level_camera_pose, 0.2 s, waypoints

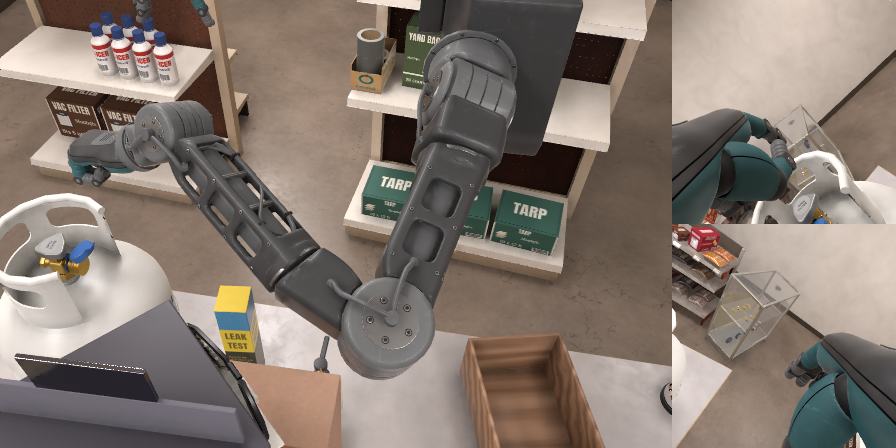R -275 471 934, 0 100 0, -98 0 18, 96, tips 15 -12 123, 21 106 124, 4 106 125, -13 107 122. L -356 598 654, -33 94 5, 87 33 -37, 0, tips 33 -78 95, 29 -110 122, 6 -40 64, -10 -38 59. Base. Camera 1152, -1 72 69, 100 1 0
R431618484500600500402500518096t500500500i500500500m500500500r500500500 L411649414467594505587533463000t500500500i500500500m500500500r500500500 B500500500

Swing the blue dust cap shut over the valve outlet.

L409657413463593508587538469000
